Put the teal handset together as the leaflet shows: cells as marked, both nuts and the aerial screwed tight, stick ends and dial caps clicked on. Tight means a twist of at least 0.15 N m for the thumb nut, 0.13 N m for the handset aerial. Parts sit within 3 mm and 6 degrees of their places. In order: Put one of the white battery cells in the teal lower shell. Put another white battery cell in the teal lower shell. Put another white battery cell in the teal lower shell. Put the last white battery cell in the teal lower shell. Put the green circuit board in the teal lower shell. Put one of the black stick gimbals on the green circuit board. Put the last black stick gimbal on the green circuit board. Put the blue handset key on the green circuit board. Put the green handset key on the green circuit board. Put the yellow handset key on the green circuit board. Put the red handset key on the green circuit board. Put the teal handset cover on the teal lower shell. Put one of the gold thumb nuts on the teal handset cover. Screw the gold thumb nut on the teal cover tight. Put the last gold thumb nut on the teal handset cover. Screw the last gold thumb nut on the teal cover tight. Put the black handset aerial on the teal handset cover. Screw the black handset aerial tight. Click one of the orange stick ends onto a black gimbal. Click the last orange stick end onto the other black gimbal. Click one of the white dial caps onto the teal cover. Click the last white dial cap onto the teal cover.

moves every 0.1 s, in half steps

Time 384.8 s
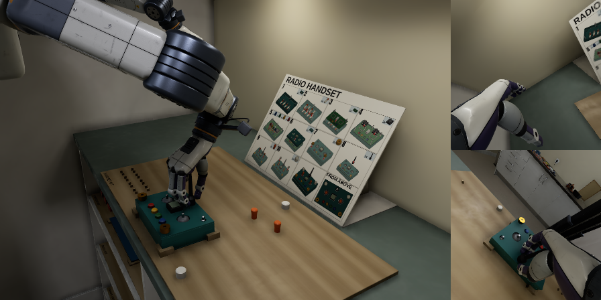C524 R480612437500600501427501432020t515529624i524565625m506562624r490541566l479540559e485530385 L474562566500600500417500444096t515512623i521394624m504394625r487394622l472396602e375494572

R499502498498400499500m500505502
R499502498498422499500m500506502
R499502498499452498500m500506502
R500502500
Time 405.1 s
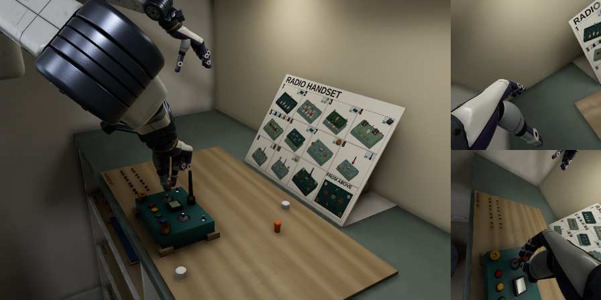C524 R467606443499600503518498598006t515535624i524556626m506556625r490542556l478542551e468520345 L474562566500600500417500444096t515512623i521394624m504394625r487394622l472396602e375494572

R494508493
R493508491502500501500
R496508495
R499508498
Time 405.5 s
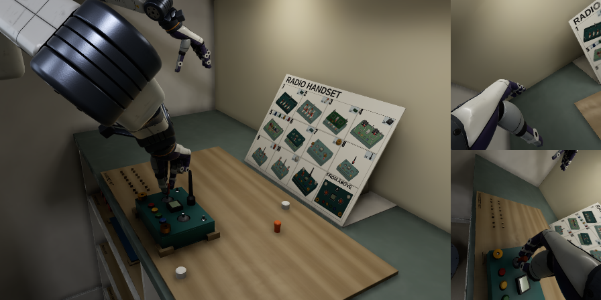C524 R466608442498600504518496598006t515535624i524556626m506556625r490542556l478542551e468520344 L474562566500600500417500444096t515512623i521394624m504394625r487394622l472396602e375494572

R500508500
R500508500
R500508500
R500510500
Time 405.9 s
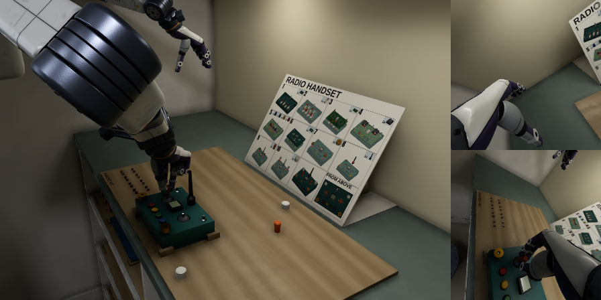C524 R466609442498600504518496598006t515535624i524556626m506556625r490542556l478542551e468521344 L474562566500600500417500444096t515512623i521394624m504394625r487394622l472396602e375494572

hold
R500500500
hold
hold
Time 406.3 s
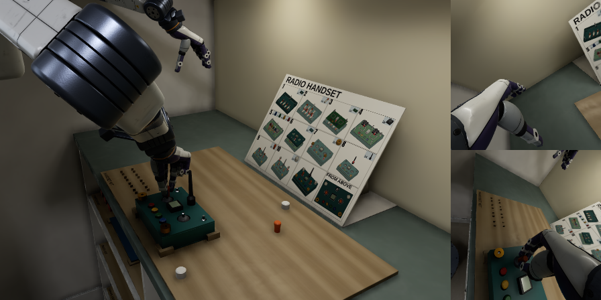C524 R465609442498600504518496598006t515535624i524556625m506556625r490542556l478542551e468521344 L474562566500600500417500444096t515512623i521394624m504394625r487394622l472396602e375494572

hold
hold
hold
Rt502512496i499493497m499493497r500501500
Rt502519493i498490496m499490496
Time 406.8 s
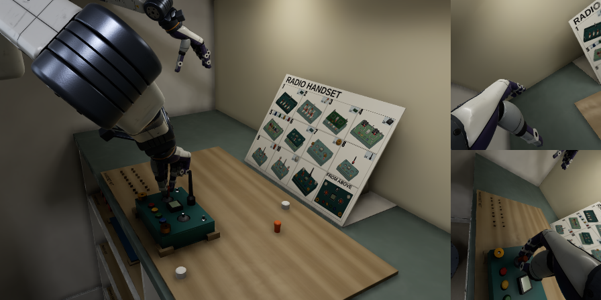C524 R466609442498600504518496598006t515535624i524556625m506556625r490543556l478542551e468521344 L474562566500600500417500444096t515512623i521394624m504394625r487394622l472396602e375494572

R500504500
R500508500t502520493i497490496
R500512500
R500514500
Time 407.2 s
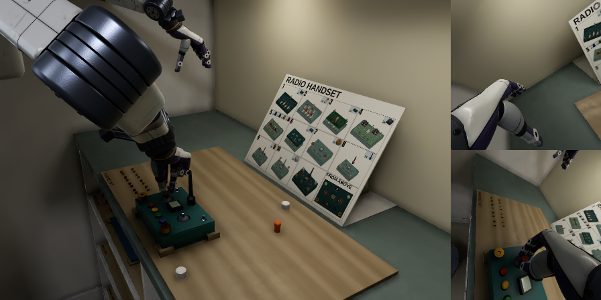C524 R466610442498600504518496598004t515536624i524555625m505555625r490543556l478542551e468521345 L474562566500600500417500444096t515512623i521394624m504394625r487394622l472396602e375494572

R500518500
R502520499
R501524498
R502522499
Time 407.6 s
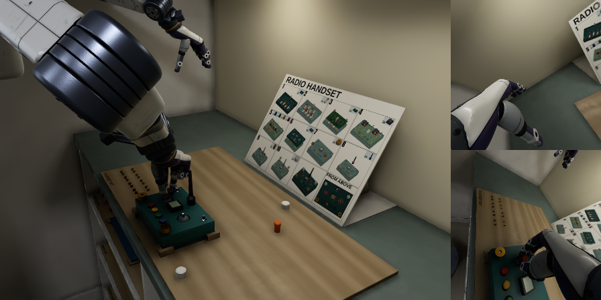C524 R466611442498600505517496598004t515536624i523555625m505554625r490543556l478542551e468522345 L474562566500600500417500444096t515512623i521394624m504394625r487394622l472396602e375494572

R502500499
hold
Rm500491495
hold
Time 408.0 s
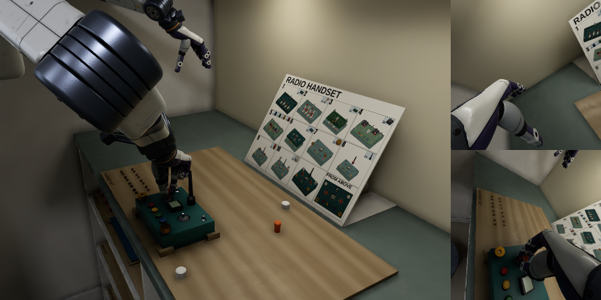C524 R466611442498600504518496598004t515536624i523555625m505554625r490543556l478542551e468522345 L475562566500600500417500444096t515512623i521394624m504394625r487394622l472396602e375494572

hold
hold
R499498498
hold
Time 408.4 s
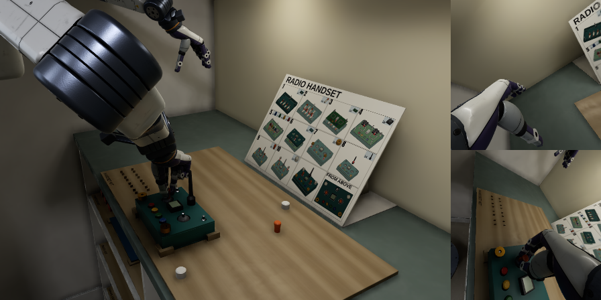C524 R466611442498600504518496598004t515536624i523555625m505554625r490543556l478542551e468522345 L474562566500600500417500444096t515512623i521394624m504394625r487394622l472396602e375494572

R500498500
hold
R498498501
hold
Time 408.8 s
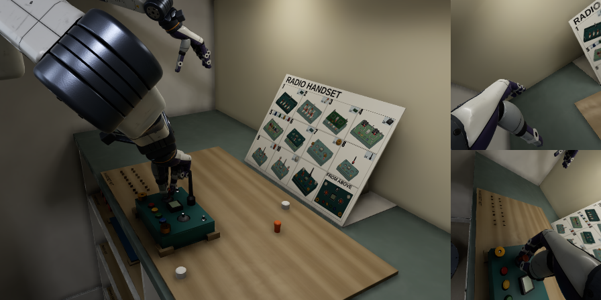C524 R466611442498600504518496598004t515536624i523555625m505554625r490543556l478542551e468522345 L474562566500600500417500444096t515512623i521394624m504394625r487394622l472396602e375494572

hold
hold
R500500500t501510497i499495498m500495498
R500502500t500501500i500499500m500499500
Rt500498500i500502500m500502500
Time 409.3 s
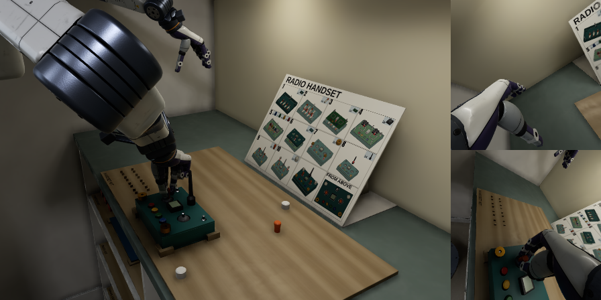C524 R466611442498600504518496598005t515535624i524556625m505555625r490543556l478542551e468522345 L474562566500600500417500444096t515512623i521394624m504394625r487394622l472396602e375494572

Rt500496500i500504500m500504500
R500488500t500490500i501512500m500513500r500499502l500499501
R502468499t500488500i500515499m500516499r500500504l501497503
R506438498t500493500i500510500m501511500r500499505l500499504
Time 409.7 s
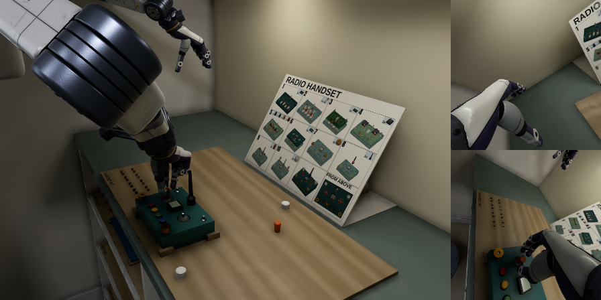C524 R466608442498600504518496598030t515524624i524569625m505569625r490543559l478540553e468521344 L475562566500600500417500444096t515512623i521394624m504394625r487394622l472396602e375494572

R515416496500504500500i499503500m501504500r500499503l500499503
R544412487500512500500r500497504l501499506
R578426476498520501500i500499500m500499500
R611452467498526499500r500499504
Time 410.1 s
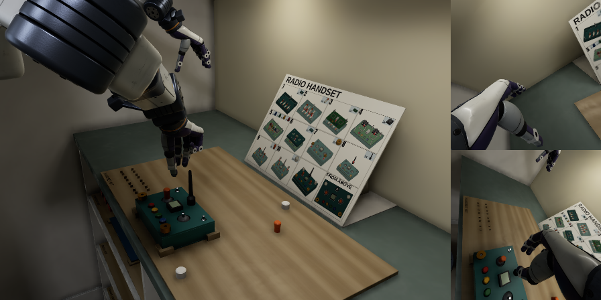C524 R476592439498600504526497596032t515524624i524570625m506570625r490540564l479539559e466511340 L474562566500600500417500444096t515512623i521394624m504394625r487394622l472396602e375494572

R632476461498530499500r500500502
R642496460498534499500r500500502
R644510459498534501500r500500501
R640528460498534499500
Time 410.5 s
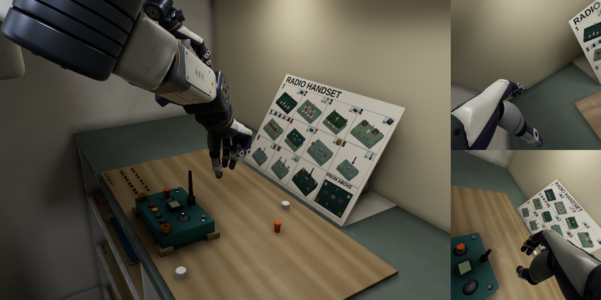C524 R502592431499600502546498589031t515524624i524570625m506570625r490540566l479539559e466508339 L474562566500600500417500444096t515512623i521394624m504394625r487394622l472396602e375494572

R632544461498532499500
R621564464496530499500
R607580468496526499500
R575588479498518499500e527544542
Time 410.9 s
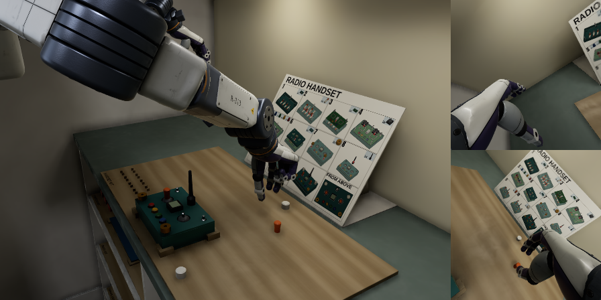C524 R524604425499600501562500579031t515524624i524570625m506570625r490540566l479539559e470514345 L474562566500600500417500444096t515512623i521394624m504394625r487394622l472396602e375494572

R548584484499512498500
R521564494499506498500
R508542498
R500522500
